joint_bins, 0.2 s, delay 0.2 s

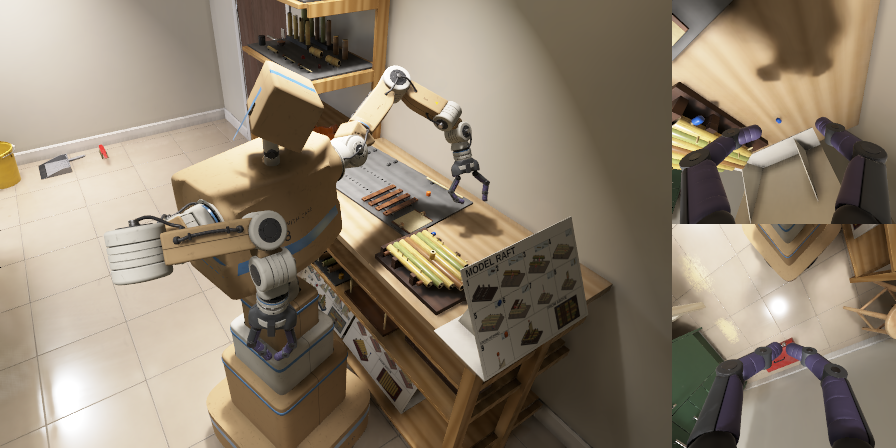R joints 136 37 -111 120 -84 34 123, 322 -279 223, -4 -7 -100, 71 70 -7, 3, tips 0 -10 146, 0 10 146. L joints 28 120 -58 98 -28 30 -34, 288 631 141, 46 -11 -88, 60 77 21, 60, tips 0 45 145, 0 -32 133. Torso joints 456. Base. Camera 816 -631 1010, -54 59 -60, 74 68 1

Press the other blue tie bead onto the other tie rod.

128 128 128 128 128 128 128 6 128 128 128 128 128 128 132 118 123 140 122 104 170 71 128 122 124 128 129 128 128 128 128 128
